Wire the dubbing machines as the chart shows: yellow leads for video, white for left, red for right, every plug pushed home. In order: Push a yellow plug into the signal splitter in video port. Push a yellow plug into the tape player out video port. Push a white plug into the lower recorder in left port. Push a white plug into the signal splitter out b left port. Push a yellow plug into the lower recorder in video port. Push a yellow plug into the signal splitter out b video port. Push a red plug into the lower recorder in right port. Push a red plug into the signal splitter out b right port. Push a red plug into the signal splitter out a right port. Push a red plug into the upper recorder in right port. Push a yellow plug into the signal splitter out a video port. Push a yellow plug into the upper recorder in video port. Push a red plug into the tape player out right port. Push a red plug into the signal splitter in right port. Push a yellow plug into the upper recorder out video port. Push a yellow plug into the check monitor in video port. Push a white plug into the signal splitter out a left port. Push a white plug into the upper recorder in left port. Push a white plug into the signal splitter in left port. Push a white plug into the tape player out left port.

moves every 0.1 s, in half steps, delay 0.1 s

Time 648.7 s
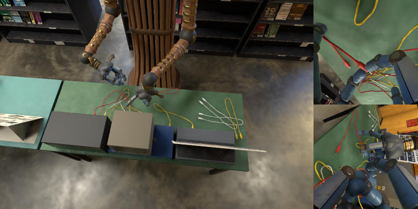C566 R438777416583540461483451414000t500517652i517500679m500476611r483500679e417736541 L470801394475597504546516413005t500513661i616500677m501488661r384500677e546737476

R533514487 L517494497506472514500
R530514488t500502499 L515494496506474514500
R530514488t500502499 L515496496505474516500
R530512488t500502500 L517496497505472516500
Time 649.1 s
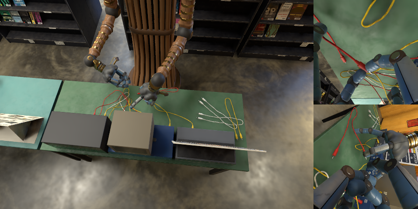C566 R445781413583540461483451414000t500517653i517500679m500476611r483500679e417737539 L473800393463593502561526425005t500513661i616500677m501488661r384500677e542739486

R532512489t500502500 L517496497506472514500
R532514489t500503498 L514496498504472513500
R533514487t500504495 L514496498504474513500
R531514487 L514496498506474514500
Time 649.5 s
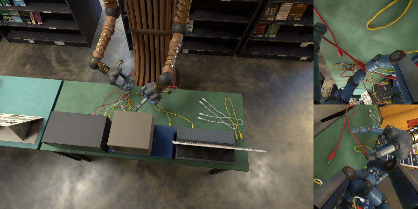C566 R452784410583540461483451414000t500515656i517500679m500476611r483500679e417737538 L476799392452588497572537441005t500513661i616500677m501488661r384500677e535739495

R531514487t500504495 L514498498506472514500
R531512487t500503496 L514498498506472514500e459496529
R530512488 L513496500506472514500
R530514488 L512496499506472514500
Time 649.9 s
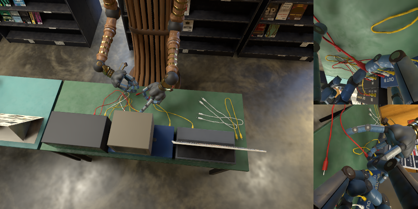C566 R459787407583540461483451414000t500517652i517500679m500476611r483500679e417737535 L479798391444582490577548459005t500513661i616500677m501488661r384500677e527739501

R530514488 L510498503505474516500
R530514490t500502498 L510500503505474516500
R527512491t500502499 L509500500504472513500
R522508491 L507500499504472513500
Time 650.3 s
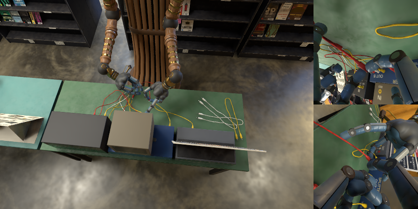C566 R465791404583540461483451414000t500517652i517500679m500476611r483500679e418738533 L481798390437575481578559478005t500513661i616500677m501488661r384500677e518737507

R520508492t500502500 L506498501506472514500
R519508494 L506498501506474514500
R516508495t500502500 L505500503504476513500e462488514
R514506494t500502498 L503500504504480511500
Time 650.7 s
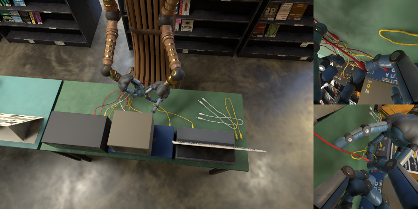C566 R469793402583540461483451414000t500516655i517500679m500476611r483500679e418738530 L482798389434569471573568496005t500513661i615500677m501488661r384500677e510735511

R513504496t500504495 L501500503503484508500
R510502498 L501500503502490505500
Rt500504495
Rt500503496 L502498501
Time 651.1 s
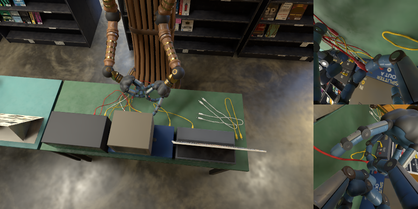C566 R472794401583540461483451414000t500517653i517500679m500476611r483500679e418739529 L482798389434566465569572505005t500513661i615500677m501488661r384500677e504733514

hold
hold
hold
Rt500502499
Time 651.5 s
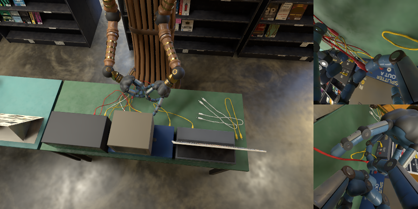C566 R472794401583540460483451414000t500517652i517500679m500476611r483500679e418739529 L482798389434566465569572505005t500513661i615500677m501488661r384500677e504733514

R502498501
Rt500502499
R510502498500504500500t500502499
R522506496500508500500t500502500
R530508495501510498500t500502500
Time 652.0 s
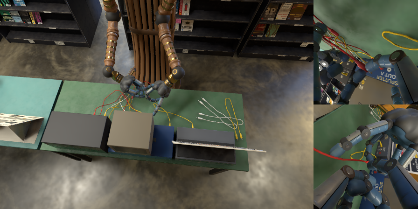C566 R472794400582540460482451415000t500517654i517500679m500475611r483500679e418739529 L482798389434566465569572505005t500513661i615500677m501488661r384500677e504733514

R533510492501512498500t500503498
R530510490501510498500t500504495
R521508488
R511506492t500504495
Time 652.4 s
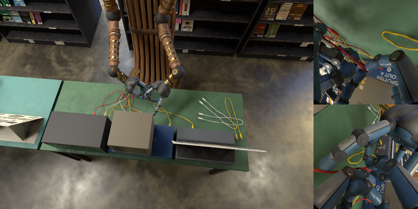C566 R479797398580539454475452416000t500516655i517500679m500476611r483500679e419738530 L482798389434566465569572505005t500513661i615500677m501488661r384500677e504733514

Rt500503496
hold
R501498503
Ri498500500r502500500
Rt500502498i492500499r509500498
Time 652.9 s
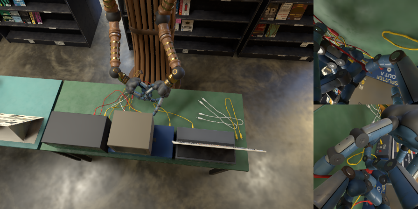C566 R480798397579539453474452416000t500517652i517500679m500476611r483500679e419739529 L482798389434566465569572505005t500513661i615500677m501488661r384500677e504733514

R502498501t500502499
Ri491500497r509500497
Rt500502500i489500495r510500496
Ri488499494r513501494
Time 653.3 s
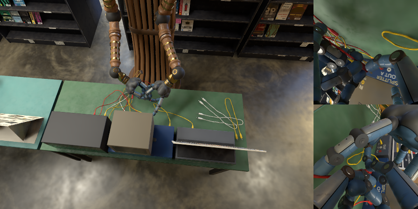C566 R480797397579539454474452416000t500517653i512500679m500476611r489500679e419739529 L482798389434566465569572505005t500513661i615500677m501488661r384500677e504733514

Rt500502500i487499494r514501492
Rt500502498i486499492r516501490
Rt500504495i484499490r516502490
hold
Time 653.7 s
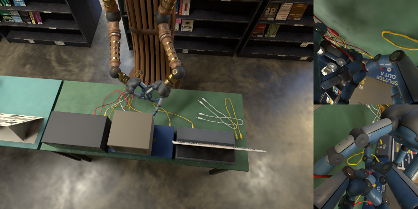C566 R480797397579539454474452416000t500516655i511500679m500476611r490500679e419739529 L482798389434566465569572505005t500513661i615500677m501488661r384500677e504733514

hold
Lt500494496i501500500
L502498501t500499498i509500496m499504497r491500495
L503498499t500505500i520500489m499495500r483500491
L504498497t500509502i523500486m499489502r473500482
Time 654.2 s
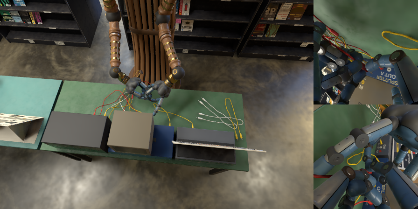C566 R480797397579539453474452416000t500517653i511500679m500476611r490500679e419739529 L482797389434566465569572505005t500514661i620500675m501488661r380500675e504733514

L507496499t500509502i519500487m499488503r478500484
L513490502i513500490m500492502r487500490
L522482504t500502500m500497501
L530476506e499500497
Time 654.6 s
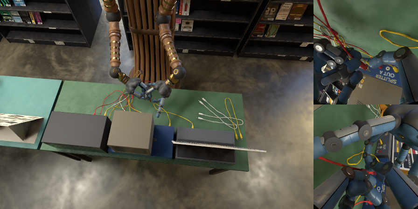C566 R480797397579539454474452416000t500517653i511500679m500476611r490500679e419739529 L484796389434566465569572505026t500523663i644500659m500477663r354500658e505733513

L535472511
L534472513
L521482508m500501500
hold
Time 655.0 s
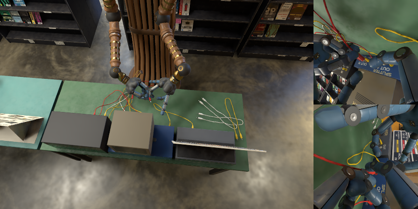C566 R480797397579539454474452416000t500516654i511500679m500476611r490500679e419739529 L491790391434566465570572505027t500523663i646500658m500477663r354500658e504733514

hold
hold
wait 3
L498498504
hold
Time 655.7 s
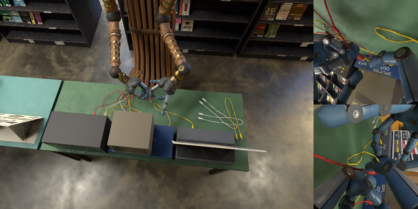C566 R480797397579539453474452416000t500517653i511500679m500476611r490500679e419739529 L492790391434566465569572505026t500523663i646500658m500477663r354500658e505733514

hold
L502500501
hold
B500504500
B500515500
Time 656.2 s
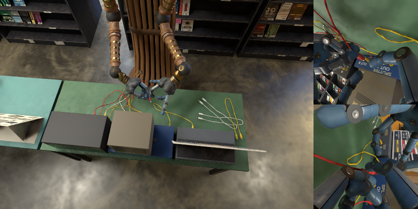C566 R480797397579539454474452416000t500517653i511500679m500475611r490500679e419739529 L491791391434566465569572505026t500523663i646500658m500477663r354500658e505733514

B500530500
B501542500
B501551500
B501554500
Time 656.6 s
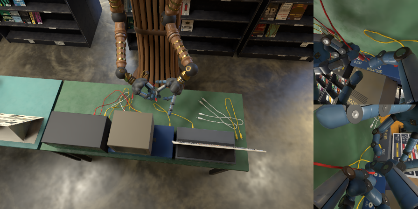C566 R494797395580539454474452416000t500516653i511500679m500476611r490500679e430739527 L505790389434566465570572505026t500523663i646500658m500477663r354500658e516733512

B501550500
L494498504500500500500 B501542500
B500530500
B500514500
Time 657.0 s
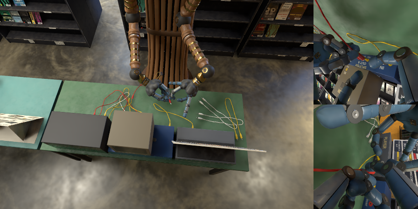C566 R516798393579540454474452416000t500517653i511500679m500476611r490500679e452739525 L528791387433566465569572505026t500523663i646500658m500478663r354500658e538733510

hold
hold
hold
hold
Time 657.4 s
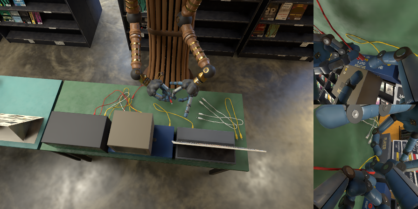C566 R516797393579539453474452416000t500517653i511500679m500476611r490500679e456739525 L527790387434566465569572505026t500523663i646500658m500478663r354500658e541733510

hold
hold
hold
hold
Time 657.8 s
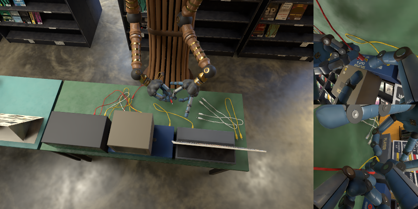C566 R517797392579539454474452416000t500516654i511500679m500476611r490500679e456739525 L529791387434566465569572505026t500523663i646500658m500478663r354500658e542733510

hold
R502496501500504509500 L521494504504506497500
R507494499503508517500 L542490505508510497500
R511492496502510523500 L555486507511514496500
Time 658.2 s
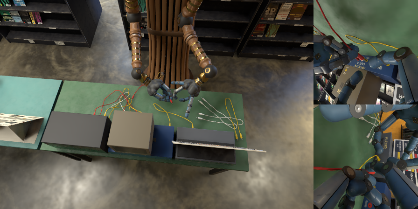C566 R517797392577543452475452416000t500517653i511500679m500476611r490500679e456739525 L531790387434568468570571504026t500523663i646500658m500478663r354500658e543734509

R513494493502510528500 L559486507513518496500
R517494488504512529500 L560486505514520494500
R517494484504514529500 L557488502516520495500
R519496480503512530500 L555490496516520495500
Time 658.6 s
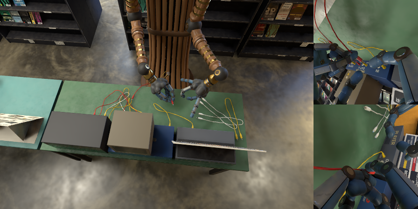C566 R520797390562558448478449417000t500517653i511500679m500476611r490500679e456738528 L543787389433573484574568502026t500523663i646500658m500478663r354500658e557738501

R521496479503512530500 L555494492514520494500
R523496476501514530500 L550496489514520494500
R524496474501512530500 L547496487516520495500
R525500472504512529500 L542498487514520494500
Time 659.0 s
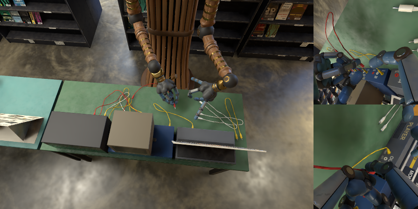C566 R524797384543571444482445418000t500517653i511500679m500475611r490500679e458739523 L555787387436577502577564499026t500523663i646500658m500478663r354500658e576739490

R528504467504514529500 L539500488514520494500
R537514458503514530500 L536500487514520494500e582480438
R544522448503512530500 L534500486514518494500
R543528441504512529500 L535502484514518494500
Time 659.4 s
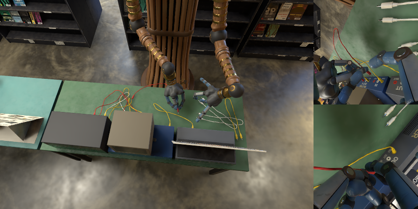C566 R531800375520579442487444418000t500516653i511500679m500476611r490500679e461740508 L564787385442578521579561494026t500523663i646500658m500478663r354500658e594736476

R539530439504512529500 L530502484513518496500
R530526441503510526500 L525502486511516496500
R518518446503510521500 L519502489509514496500
R505512453503506513500 L513502493507510495500
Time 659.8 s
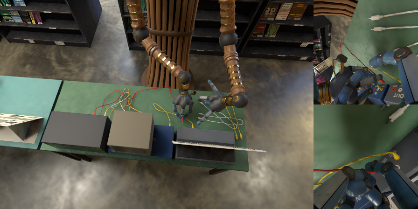C566 R538807361498582443492443418000t500517653i511500679m500476611r490500679e469736482 L571788382448577536580559490026t500523663i646500658m500478663r354500658e606730462

R496506462 L507502495506508496500e525476463
R494502481 L504500497
hold
hold
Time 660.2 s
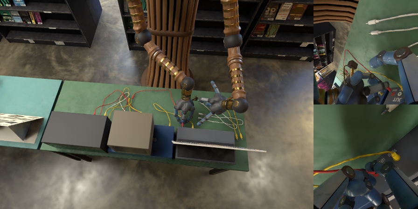C566 R538808354494582444492443418000t500517653i511500679m500476611r490500679e474732471 L573789380451577542581558488026t500523663i646500658m500478663r354500658e611726455

hold
hold
hold
R497498501 L496498503
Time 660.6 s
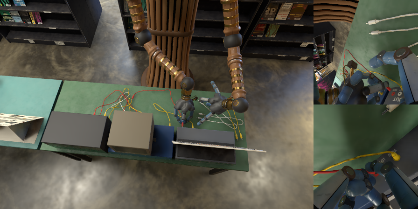C566 R538808355495582444492443418000t500516654i511500679m500476611r490500679e473732471 L573789380451577541581558488026t500523663i646500658m500478663r354500658e611726456

R495498502
hold
hold
R499498502
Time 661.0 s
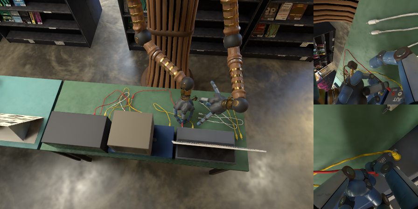C566 R538808355495582444492443418000t500517653i511500679m500476611r490500679e473732472 L573789380451577541581558488026t500523663i646500658m500478663r354500658e611726456

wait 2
R496496498
R496494496
R496496496
R496498496
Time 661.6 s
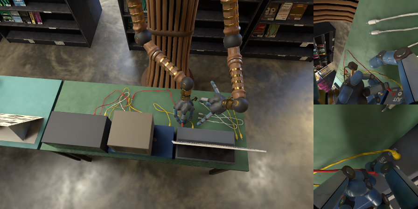C566 R538808354495582443492443418000t500517653i511500679m500476611r490500679e473732471 L573789380451577541581558488026t500523663i646500658m500478663r354500658e611726456

R497498496
R498498495
R498498495
hold
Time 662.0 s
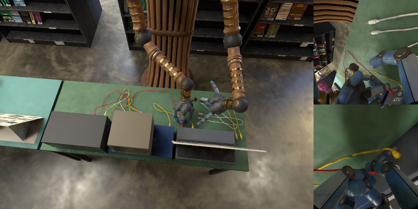C566 R537808352494582444492443418000t500516654i511500679m500476611r490500679e473732470 L573789380451577541581558488026t500523663i646500658m500478663r354500658e611726456

R498496499
hold
hold
hold
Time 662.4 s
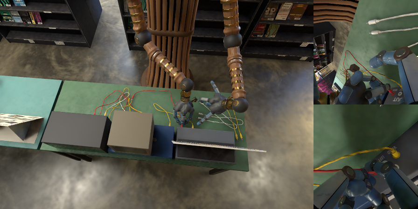C566 R537808352495582444492443418000t500516653i511499679m500476611r490499679e474731470 L573789380451577541581558488026t500523663i646500658m500478663r354500658e611726456

R499498497
R499498493
R497498492
R496498491
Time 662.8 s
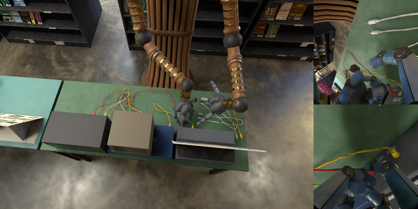C566 R537808351495582444492443418000t500517653i511498679m500476611r490498679e474731469 L573789380451577541581558488026t500523663i646500658m500478663r354500658e611726456

R495498493
R496496491
R495496488
R496496487
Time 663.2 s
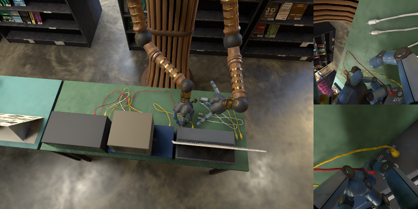C566 R537808350495583444492444418000t500517653i511496679m500476611r490497678e474731468 L573789380451577541581558488026t500523663i646500658m500478663r354500658e611726456

R495496484
R493494483t500503496i492507496r506506496 L497498501
R493494483i487512493r509511494
R495496484i485511492r512511492
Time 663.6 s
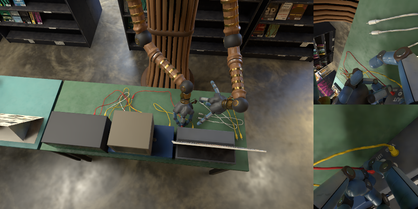C566 R537808348495583444492444418000t500516653i511494679m500476611r490495678e474730467 L573789380451577541581558488026t500523663i646500658m500478663r354500658e611726456

Rt500503497i485511491r516511490
Ri484511490r515511490
hold
hold
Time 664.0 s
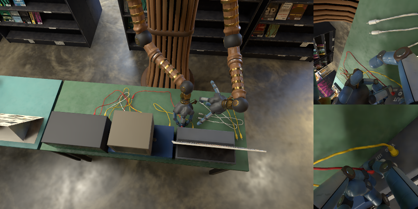C566 R537808348495583444492444417000t500517652i511495678m500476611r490496677e474730466 L573789380451577541581558488026t500523663i646500658m500478663r354500658e611726455

R495496493
R497498501
R498500508
R498500513
R498498513497500501500
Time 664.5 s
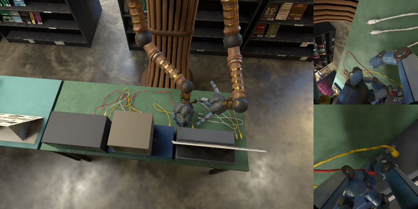C566 R537808349495583444492444418000t500517652i511500678m500475611r490501677e474730467 L573789380451577541581558488026t500523663i646500658m500478663r354500658e611726455

R498498513
hold
Ri492493496r507492498
Rt500503497i487488494r510488496
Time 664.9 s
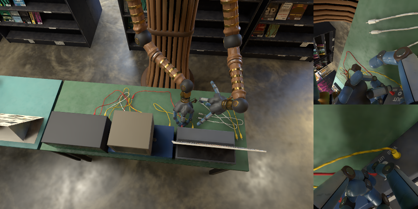C566 R537809351495582443492443418000t500517652i511506678m500476611r490506677e474731469 L573789380451577541581558488026t500523663i646500658m500478663r354500658e611726456

Ri487489493r510488496
Ri485490491r513489492
R498502508i484494490r516492490
Ri500495498r499493498
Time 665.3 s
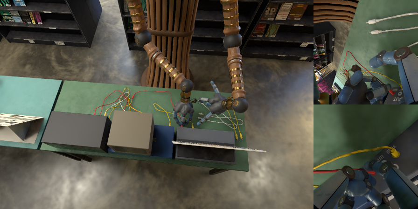C566 R537808350495582443492443419000t500517651i510496679m500476611r490497679e474731469 L573789380451577541581558488026t500523663i646500658m500478663r354500658e611726456

R499502511t500502499i507501501r493496501
Ri507506501r493498501
Rt500502499i508507502r492505502
Rt500502499i504505501r497506500
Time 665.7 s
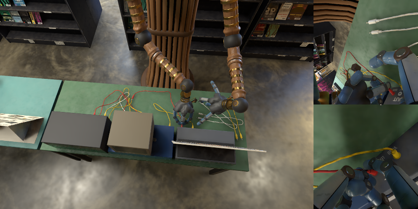C566 R537809351495582443492443418000t500517652i514494678m500476611r485492679e474731470 L573789380451577541581558488026t500523663i646500658m500478663r354500658e611726456

Rt500502500i501502500r499505500
Rt500502500i500501500
Rt500502500r500502500
Rt500503498i500501500
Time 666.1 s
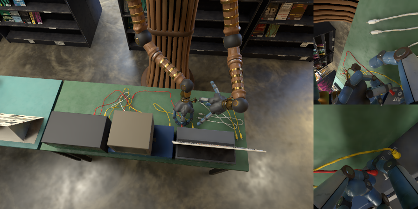C566 R537809351494582443492443418000t500516655i517499679m500476611r482499679e474731469 L573789380451577541581558488026t500523663i646500658m500478663r354500658e611726456

Rt500504495
hold
Rt500504494
hold
R498490508
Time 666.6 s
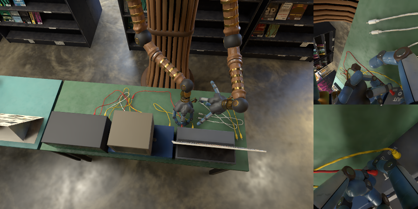C566 R537809351494582443492443418000t500517652i518500679m500476611r482500679e474731469 L573789380451577541581558488026t500523663i646500658m500478663r354500658e611726456

R497468523500498496500
R497456532t500502498
R496470521499498497500t500502499 Le520490492
R497490505 Le536482491
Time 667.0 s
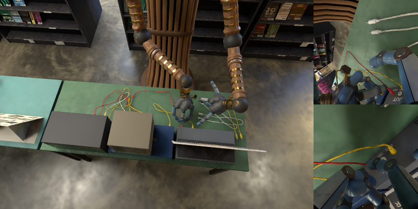C566 R537802356497582443492443418000t500517652i518500679m500476611r482500679e472733474 L572789380451577541581558488026t500523663i646500658m500478663r354500658e611726456

Rt500502499 Le539480488
R500498500t500502499 Le539478488
Rt500502500 Le539478488
Rt500502500 Le538476486
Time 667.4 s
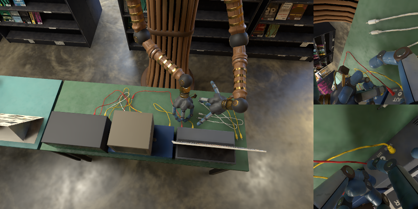C566 R537802355497582443492443418000t500516654i518500679m500475611r482500679e471734475 L573789380451577542581558488026t500523663i646500658m500478663r354500658e619723455

Le538474486
Rt500504495 Le539470484
Le538468481
Rt500504494 Le537468480
